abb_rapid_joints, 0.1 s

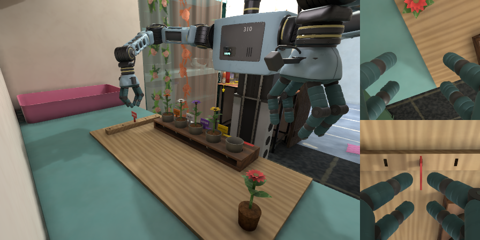R joints 104 65 -121 99 -80 67 30, 470 -312 125, 0 14 -99, -100 0 0, 14, tips 19 -15 131, 19 15 131, -19 15 131, -19 -15 131. L joints 106 66 -104 94 -83 91 -88, 489 363 238, 0 0 -100, -42 -91 0, 48, tips 19 32 131, 19 -32 131, -19 -32 131, -19 32 131. Torso joints 712. Base. Camera 869 454 368, -63 -69 -36, -74 67 0
T_ROB_R: MoveAbsJ [104.1,64.9,-120.8,99.4,-79.7,66.9,29.7], vmax, fine, tool0;
T_ROB_R: g_MoveTo 14.1;
T_ROB_R: Set_thumb [18.6,-15.0,130.6];
T_ROB_R: Set_index [18.6,15.2,130.9];
T_ROB_R: Set_middle [-18.6,15.2,130.9];
T_ROB_R: Set_ring [-18.6,-14.8,131.0];
T_ROB_L: MoveAbsJ [106.2,66.1,-103.7,93.6,-83.3,90.7,-88.3], vmax, fine, tool0;
T_ROB_L: g_MoveTo 48.0;
T_ROB_L: Set_thumb [18.7,31.8,131.4];
T_ROB_L: Set_index [18.6,-32.4,131.4];
T_ROB_L: Set_middle [-18.6,-32.2,131.0];
T_ROB_L: Set_ring [-18.6,31.8,131.2];
Set_torso [712.5];
Set_base [0.0,0.0,0.0];

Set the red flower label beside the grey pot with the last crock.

T_ROB_R: MoveAbsJ [102.6,64.4,-121.3,99.0,-80.3,65.2,29.6], vmax, fine, tool0;
T_ROB_R: g_MoveTo 14.7;
T_ROB_R: Set_thumb [18.6,-15.5,130.7];
T_ROB_R: Set_index [18.6,15.6,130.7];
T_ROB_R: Set_middle [-18.6,15.5,130.7];
T_ROB_R: Set_ring [-18.6,-15.4,130.8];
T_ROB_L: g_MoveTo 47.9;
T_ROB_L: Set_index [18.6,-32.0,131.3];
T_ROB_L: Set_middle [-18.6,-31.7,130.9];
T_ROB_L: Set_ring [-18.6,31.8,131.1];
Set_base [-0.1,0.0,0.0];
